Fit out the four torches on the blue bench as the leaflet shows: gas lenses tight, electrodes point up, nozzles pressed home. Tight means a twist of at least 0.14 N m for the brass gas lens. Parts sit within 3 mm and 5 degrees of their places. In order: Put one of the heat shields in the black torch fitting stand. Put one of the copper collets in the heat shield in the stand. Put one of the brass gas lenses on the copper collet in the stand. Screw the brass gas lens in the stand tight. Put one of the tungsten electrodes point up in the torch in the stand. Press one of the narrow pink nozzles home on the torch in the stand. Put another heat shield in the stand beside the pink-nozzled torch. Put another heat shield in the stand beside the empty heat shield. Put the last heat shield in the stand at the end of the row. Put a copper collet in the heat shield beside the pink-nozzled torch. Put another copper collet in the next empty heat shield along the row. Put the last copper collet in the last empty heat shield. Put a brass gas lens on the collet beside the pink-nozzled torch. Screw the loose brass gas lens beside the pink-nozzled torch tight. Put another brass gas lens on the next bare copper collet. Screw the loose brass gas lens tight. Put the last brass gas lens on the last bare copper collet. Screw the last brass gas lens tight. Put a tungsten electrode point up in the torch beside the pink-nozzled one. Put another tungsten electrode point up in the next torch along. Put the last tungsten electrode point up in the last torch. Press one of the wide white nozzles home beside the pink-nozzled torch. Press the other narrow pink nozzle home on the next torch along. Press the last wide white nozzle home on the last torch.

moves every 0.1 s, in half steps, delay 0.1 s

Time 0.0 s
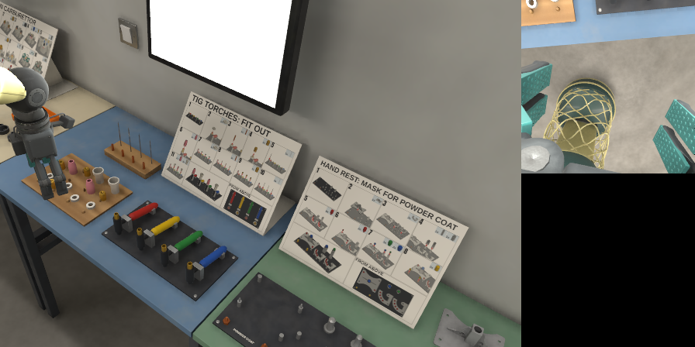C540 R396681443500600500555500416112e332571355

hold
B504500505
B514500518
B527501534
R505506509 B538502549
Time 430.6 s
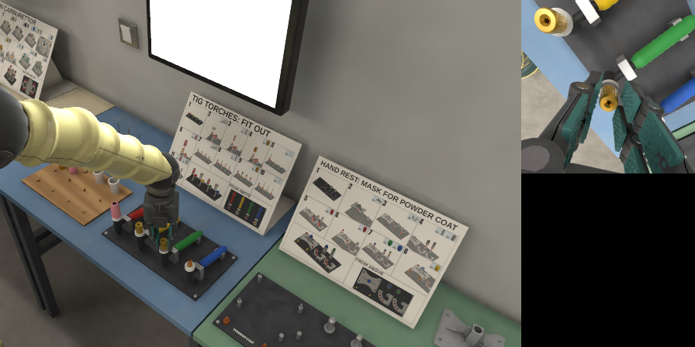C540 R459727443499600499600501506023e419588364

hold
hold
hold
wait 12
R498498501500508500500
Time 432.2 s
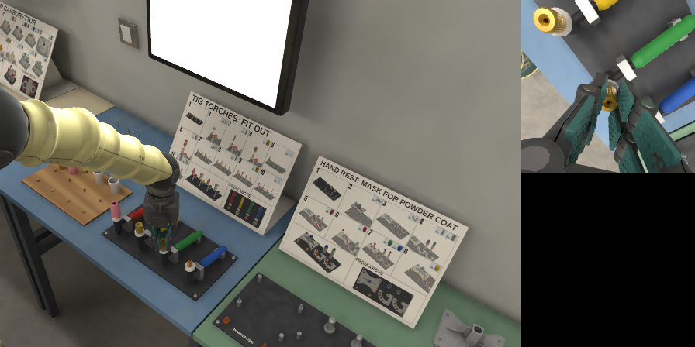C540 R459727443499600499600501506014e419588364

R497498499500534500500
R497500499500556500500
R498500501500564500500
R499498503500566500500
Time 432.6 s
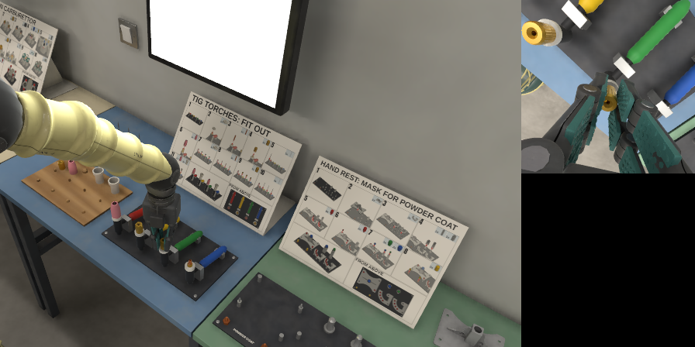C540 R459727443499600500599501483014e416585369

R499498503500568500500
R499500503500570500500
R499500503500570500500
R498500501498568501500
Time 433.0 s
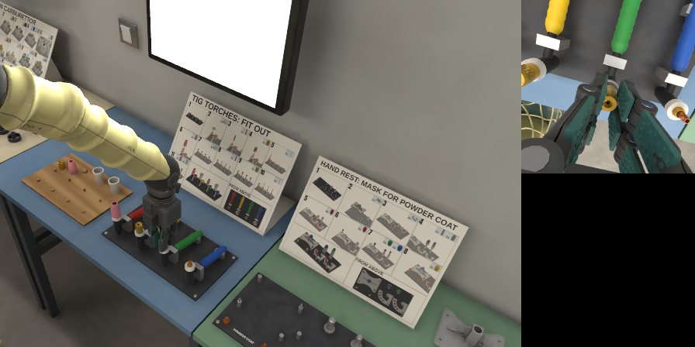C540 R459727443499600501577501436014e408581380

R498498501498570501500
R498498501500572500500
R498498501500572500500
R498498501498572501500
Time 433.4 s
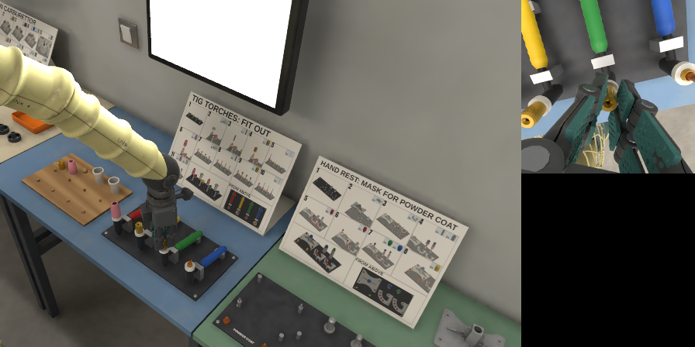C540 R459727443499600501534502406014e399578392

R499498503498572501500
R499498503498572501500
R498498501498572501500
R498498501498570501500
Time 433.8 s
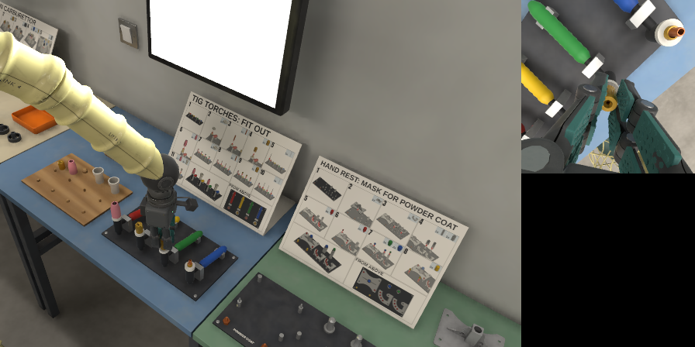C540 R459727443499600502479502402014e391577405

R498500501498570501500
R498500501498570501500
R498500501498570501500
R498498501498570501500
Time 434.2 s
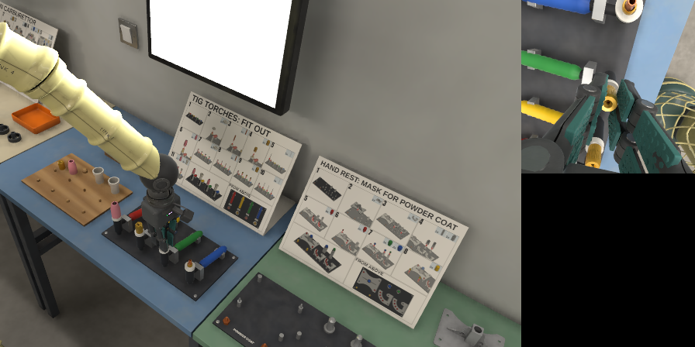C540 R459727443500600502431501427013e383579418

R498498501498570501500
R498498501498572501500
R498498501498570501500
R498498501500546500500
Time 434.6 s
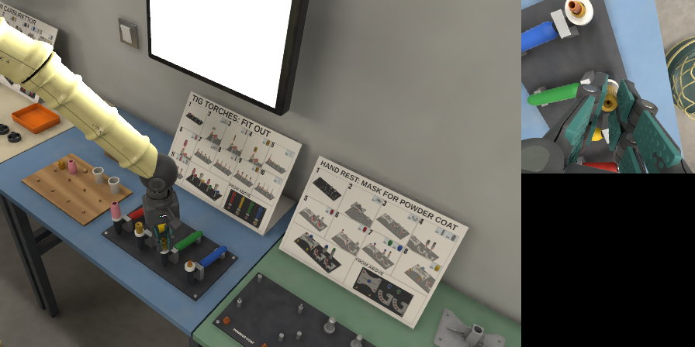C540 R459727443501600501403501474013e376582431

hold
hold
R498498501500500500514e486514529
R498498501500500500510
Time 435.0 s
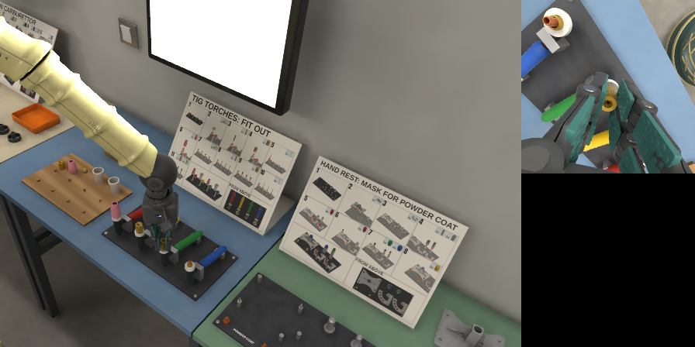C540 R459727443501600501400501494013e373585436

hold
hold
hold
hold
